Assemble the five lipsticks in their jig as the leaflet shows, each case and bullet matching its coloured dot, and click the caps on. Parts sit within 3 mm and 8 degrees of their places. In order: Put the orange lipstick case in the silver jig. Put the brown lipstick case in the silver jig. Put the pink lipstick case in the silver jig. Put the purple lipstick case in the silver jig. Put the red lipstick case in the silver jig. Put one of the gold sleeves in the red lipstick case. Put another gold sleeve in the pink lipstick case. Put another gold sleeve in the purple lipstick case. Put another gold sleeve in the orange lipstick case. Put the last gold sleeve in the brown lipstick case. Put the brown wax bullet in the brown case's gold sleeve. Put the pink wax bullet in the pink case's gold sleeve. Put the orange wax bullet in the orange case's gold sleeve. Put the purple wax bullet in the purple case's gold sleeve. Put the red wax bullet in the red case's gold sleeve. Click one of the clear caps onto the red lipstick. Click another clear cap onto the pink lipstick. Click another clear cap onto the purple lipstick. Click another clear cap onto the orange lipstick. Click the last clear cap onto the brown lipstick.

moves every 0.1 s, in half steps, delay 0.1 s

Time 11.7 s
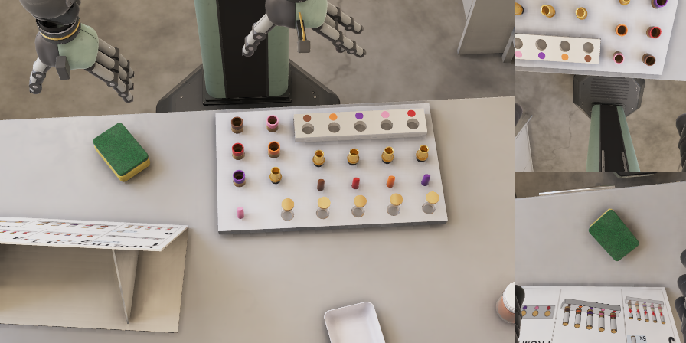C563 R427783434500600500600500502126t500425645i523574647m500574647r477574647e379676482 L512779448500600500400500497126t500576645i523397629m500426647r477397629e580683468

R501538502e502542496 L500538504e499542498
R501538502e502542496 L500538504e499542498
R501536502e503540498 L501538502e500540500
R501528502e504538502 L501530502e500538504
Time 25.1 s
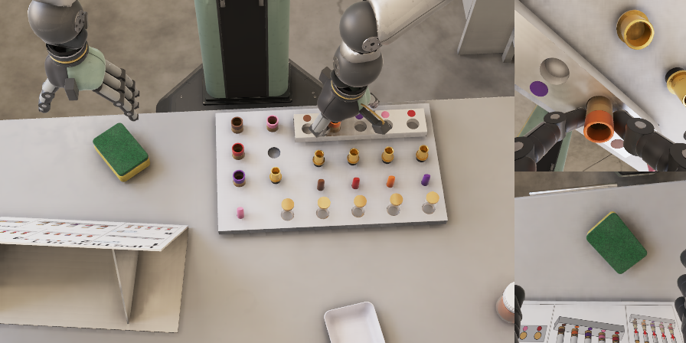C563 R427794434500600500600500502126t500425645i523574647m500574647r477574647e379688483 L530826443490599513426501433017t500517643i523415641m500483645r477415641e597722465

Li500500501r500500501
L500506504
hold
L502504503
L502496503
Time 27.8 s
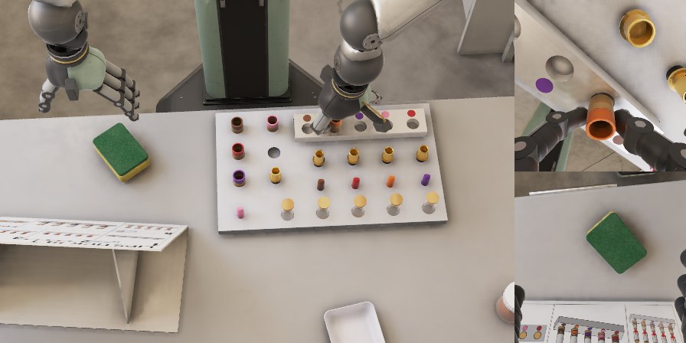C563 R427794434500600500600500503126t500425645i523574647m500574647r477574647e379688483 L531825443490599513426502433017t500518644i523410639m500484647r477410639e597720465

L499504503
L499506503
L502510503
L502512503
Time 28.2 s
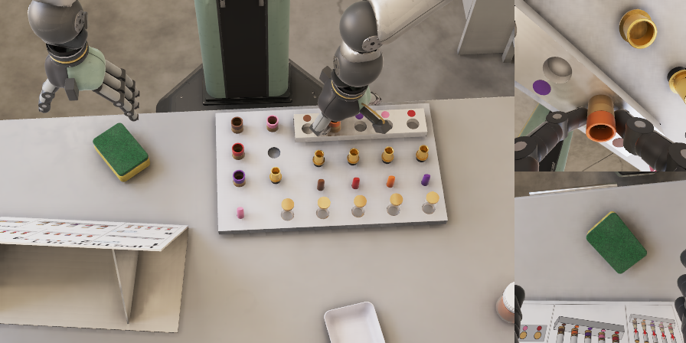C563 R427794434500600500600500502126t500425645i523574647m500574647r477574647e379688483 L530826443490599513426501433016t500518644i523410639m500484646r477410639e596721465

L502516503
L502518503i500499500m500505499r500499500
L503520505i500501500m500507498r500501500
Lt500498500i500502501r500502501
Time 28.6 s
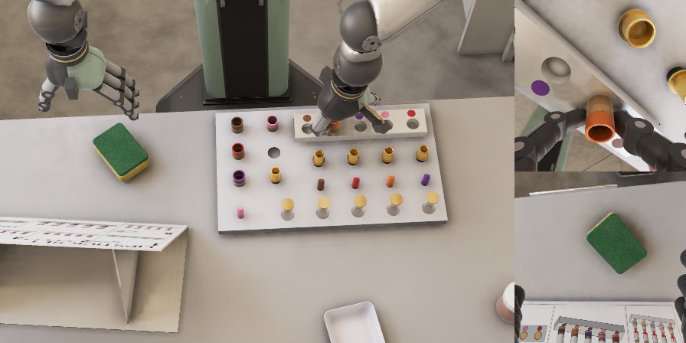C563 R427794434500600500600500503126t500425645i523574647m500574647r477574647e379688483 L530826443490599513426501433016t500517643i523409639m500483646r477409639e596721465

Lt500497500i500502501m500508498r500502501
Li500503502r500503502
Li500503502r500503502
Li500504502r500504502
L503516505
L503512505
L503508505
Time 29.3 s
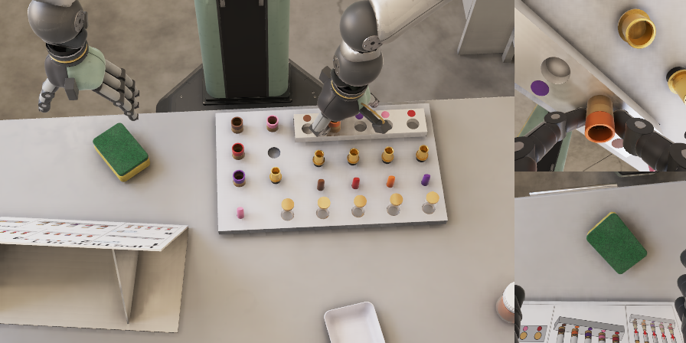C563 R427794434500600500600500503126t500425645i523574647m500574647r477574647e379688483 L530826443490599512426501433016t500517643i523416642m500483646r477416642e597721465

L503506505
hold
hold
L502498503502500503500
L502490503505500508500
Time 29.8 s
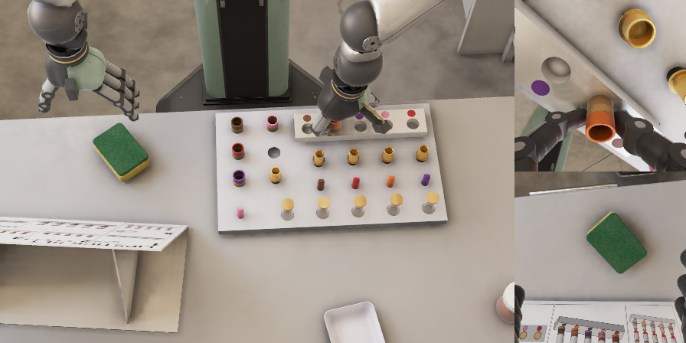C563 R427794434500600500600500503126t500425645i523574647m500574647r477574647e379688483 L530826443489599513426501433016t500517644i523416642m500484646r477416642e597721465

L504492502506500510500
L503498501504500510500t500497499i500499499m500504499r500499499
L501502502502500506500i500497498r500497498
Li500495498r500495498
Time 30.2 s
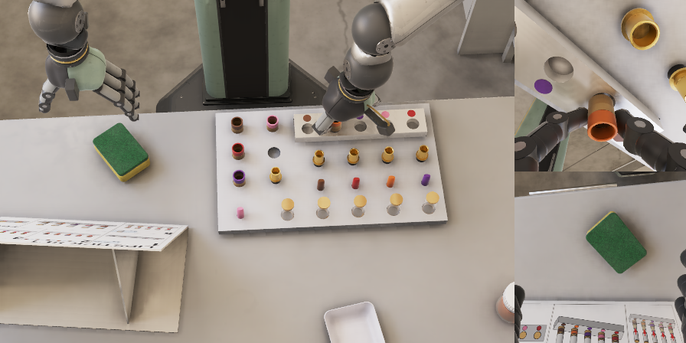C563 R427794434500600500600500503126t500425645i523574647m500574647r477574647e379688483 L531825443483597516426498433016t500518644i523416642m500484646r477416642e600723467

Li500495498r500495498
hold
hold
L501492502i500499499r500499499
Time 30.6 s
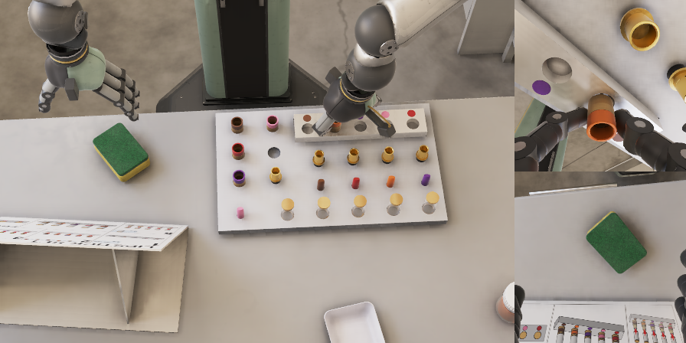C563 R427794434500600500600500502126t500425645i523574647m500574647r477574647e379688483 L531825443482597516426498433016t500518644i523410639m500484646r477410639e601723467

L500488500
L498494501
L499502503
hold
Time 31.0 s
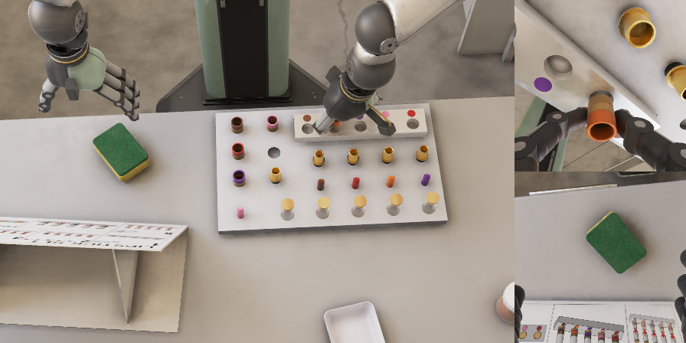C563 R427794434500600500600500503126t500425645i523574647m500574647r477574647e379688483 L531824443482597516426498433016t500518644i523409638m500484646r477409638e601722468

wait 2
L499500503
L498500501
L498502501
L499504503
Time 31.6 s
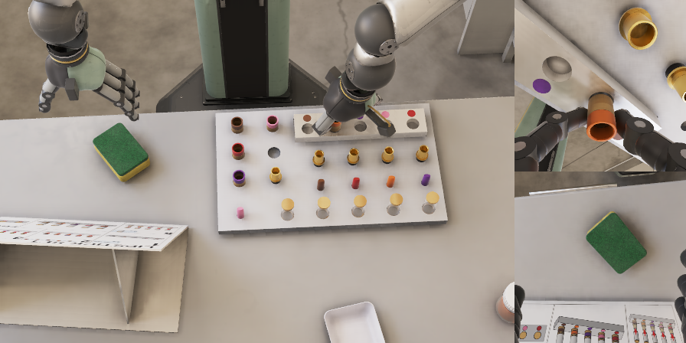C563 R427794434500600500600500503126t500425645i523574647m500574647r477574647e379688483 L531825443482597516426498433016t500518644i523409638m500484646r477409638e600723467

L499504503
L501504502
L501506502
L499508503
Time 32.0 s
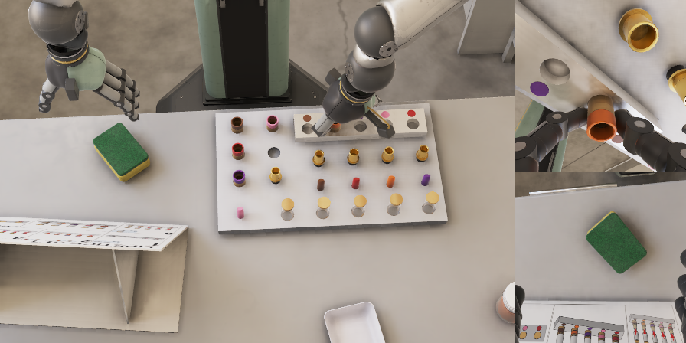C563 R427794434500600500600500503126t500425645i523574647m500574647r477574647e379688483 L531826443482597517426498433016t500518644i523409638m500484646r477409638e600723467

L499512503
L499516503
L500518504
L500520504i500502501m500507499r500502501
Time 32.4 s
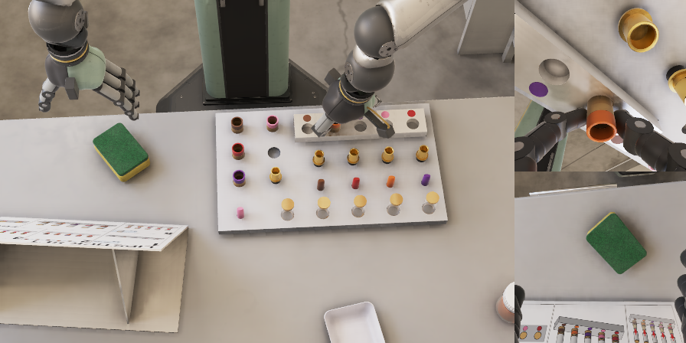C563 R427794434500600500600500503126t500425645i523574647m500574647r477574647e379688483 L530826443482597516426497433016t500517644i523409638m500483645r477409638e600724467

Lt500497500i500503502r500503502
Li500504502m500508499r500504502
Li500504502r500504502
hold
Li500502501r500502501
L502516503
L502512503
L500508504
L500506504
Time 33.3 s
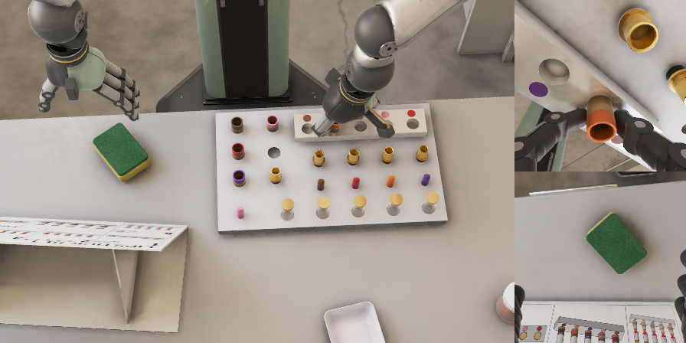C563 R427794434500600500600500502126t500425645i523574647m500574647r477574647e379688483 L530826443482597516426498433016t500518644i523415641m500484645r477415641e600724467

hold
L500506504
hold
Li500501501r500501501
L499504503
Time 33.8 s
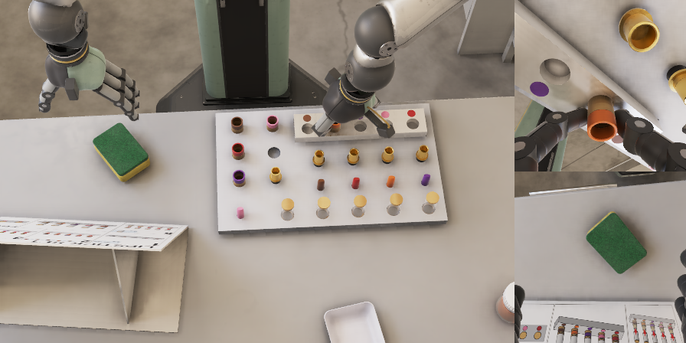C563 R427794434500600500600500502126t500425645i523574647m500574647r477574647e379688483 L531826443482597516426498433016t500518644i523415642m500484646r477415642e600724467

L499498503
L499492503e494490499
L499488503m500505499
L498486504t500497499i500497498m500504499r500497498
L492488505i500496498r500496498
